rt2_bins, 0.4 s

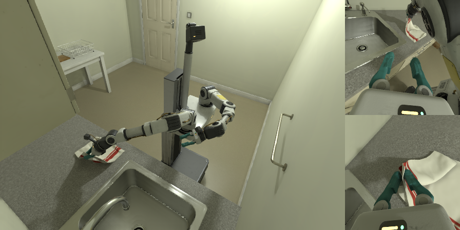R -261 -736 1034, -57 -58 -58, -72 70 0, 3. L 156 -417 1113, -72 -60 -35, -65 76 4, 36. Camera 415 -995 1837, -38 66 -65, 85 52 3

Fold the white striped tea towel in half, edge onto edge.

0 150 106 110 134 124 140 242 128 128 128 128 128 128 128
